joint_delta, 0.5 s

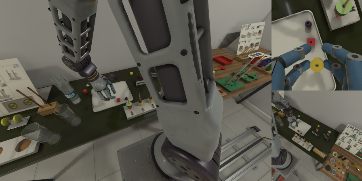R joints -33 24 117 -16 55 -119, 678 177 93, -10 -33 -94, -96 29 0, 18, tips 18 -17 147, 18 17 147, -18 19 148, -18 -20 147. Torso joints 350. Base. Head -21 48. Camera 305 162 519, 62 -24 -75, -36 -93 0

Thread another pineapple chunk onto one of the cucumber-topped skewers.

R528351613516538499501t500500500i500501500m500495498r500505498 B500500500
